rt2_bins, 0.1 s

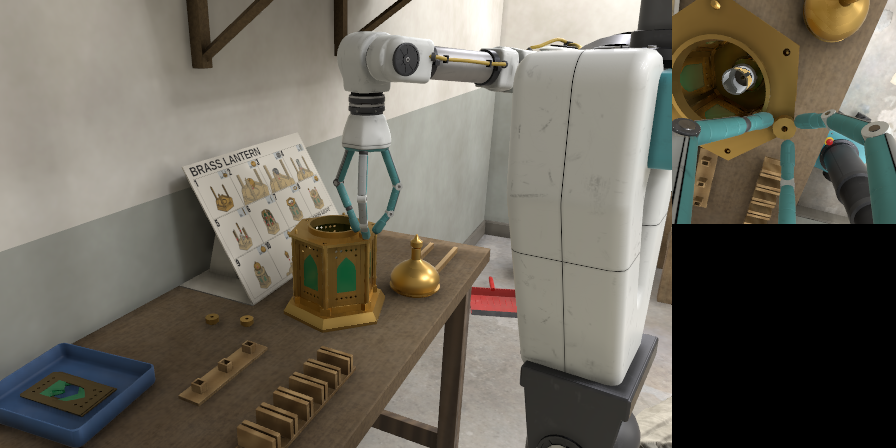R 439 -243 180, 0 0 -100, -100 5 0, 25, tips 0 -19 199, 15 11 199, -15 13 199. Base. Camera -82 499 511, 59 -74 -33, -79 -62 -1

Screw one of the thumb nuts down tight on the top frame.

0 128 128 127 128 128 151 216 128 128 128 128 128 128 128 128 128 128 128 128
